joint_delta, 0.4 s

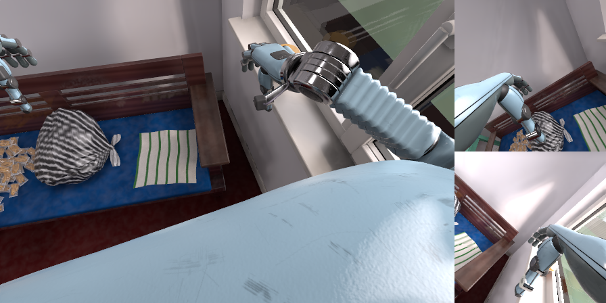R joints 2 48 -15 139 18 -79 44, 419 -219 1105, 0 0 -100, 100 0 0, 108, tips 16 23 126, 25 155 127, 7 155 127, -11 156 122, -28 156 103. L joints 20 40 -1 118 31 -84 23, 534 271 1170, 0 0 -100, -100 0 0, 108, tips 16 -23 126, 25 -155 127, 6 -155 127, -11 -156 122, -28 -156 103. Torso joints 602. Head -19 64. Camera 72 -20 1539, 41 -14 -90, -33 -95 0

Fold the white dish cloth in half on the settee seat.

R548443438457435477512487t500510502i500488500m500488500r500488500l500491503 L496483476442491565467487t500490502i500512500m500512500r500512500l500513503
